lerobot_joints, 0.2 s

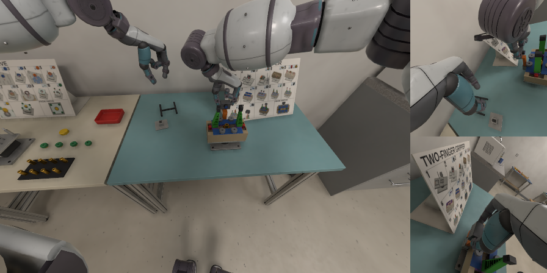R joints 130 12 -110 92 86 -107 152, 721 16 182, 2 -2 -100, 24 -97 3, 25, tips 21 26 153, 22 87 155, 9 56 78. L joints 147 69 -114 116 89 -56 23, 678 286 298, 0 0 -100, -90 44 0, 19, tips 21 -31 153, 22 -86 155, 8 -54 92. Torso joints 458. Base. Head 11 51. Camera 203 14 560, 62 12 -77, 18 -98 0
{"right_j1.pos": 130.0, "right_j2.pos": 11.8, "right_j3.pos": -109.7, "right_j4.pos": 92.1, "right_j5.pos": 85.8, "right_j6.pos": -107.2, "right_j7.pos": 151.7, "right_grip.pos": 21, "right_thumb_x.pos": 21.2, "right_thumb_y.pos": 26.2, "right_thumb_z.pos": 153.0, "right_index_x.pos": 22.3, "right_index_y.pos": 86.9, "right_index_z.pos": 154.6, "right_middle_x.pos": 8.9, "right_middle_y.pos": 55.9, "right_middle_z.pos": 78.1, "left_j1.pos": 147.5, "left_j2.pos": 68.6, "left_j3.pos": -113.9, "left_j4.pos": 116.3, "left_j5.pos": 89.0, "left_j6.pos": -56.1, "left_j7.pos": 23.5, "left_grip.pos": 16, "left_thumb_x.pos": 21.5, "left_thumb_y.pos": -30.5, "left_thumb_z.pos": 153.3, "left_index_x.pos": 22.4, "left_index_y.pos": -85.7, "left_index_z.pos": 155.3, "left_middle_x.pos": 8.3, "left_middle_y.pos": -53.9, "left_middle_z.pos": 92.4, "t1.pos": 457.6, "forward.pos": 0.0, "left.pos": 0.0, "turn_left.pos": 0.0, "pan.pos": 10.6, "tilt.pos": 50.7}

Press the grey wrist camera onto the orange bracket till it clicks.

{"right_j1.pos": 130.0, "right_j2.pos": 11.6, "right_j3.pos": -110.3, "right_j4.pos": 92.1, "right_j5.pos": 85.9, "right_j6.pos": -106.6, "right_j7.pos": 151.8, "right_grip.pos": 8, "right_thumb_x.pos": 22.1, "right_thumb_y.pos": 41.9, "right_thumb_z.pos": 150.1, "right_index_x.pos": 24.2, "right_index_y.pos": 71.6, "right_index_z.pos": 151.4, "right_middle_x.pos": 8.9, "right_middle_y.pos": 56.0, "right_middle_z.pos": 78.0, "left_j1.pos": 147.4, "left_j2.pos": 68.6, "left_j3.pos": -113.9, "left_j4.pos": 116.3, "left_j5.pos": 88.9, "left_j6.pos": -56.1, "left_j7.pos": 23.5, "left_grip.pos": 15, "left_thumb_x.pos": 21.5, "left_thumb_y.pos": -30.6, "left_thumb_z.pos": 153.3, "left_index_x.pos": 22.4, "left_index_y.pos": -85.2, "left_index_z.pos": 155.2, "left_middle_x.pos": 8.1, "left_middle_y.pos": -54.2, "left_middle_z.pos": 92.0, "t1.pos": 457.9, "forward.pos": 0.0, "left.pos": 0.0, "turn_left.pos": 0.0, "pan.pos": 10.6, "tilt.pos": 50.7}
